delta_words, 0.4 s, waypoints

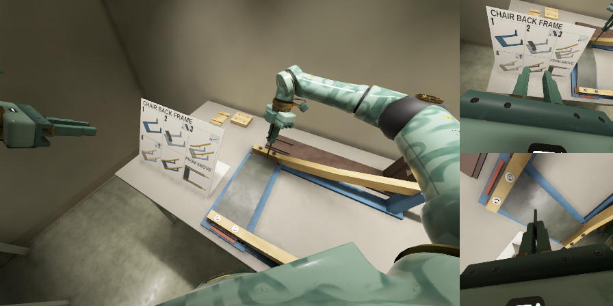R 162 415 435, -12 97 -23, 39 -17 -91, 5. L -354 244 293, 41 65 64, 83 2 -55, 24. Base. Head -14 49. Camera 607, 0 75 66, 100 0 0

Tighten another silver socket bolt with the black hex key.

R left 63 up 17 near 72 tipaway 1 ccw 41 tipleft 15 close 5 L right 0 B500500500 E500500
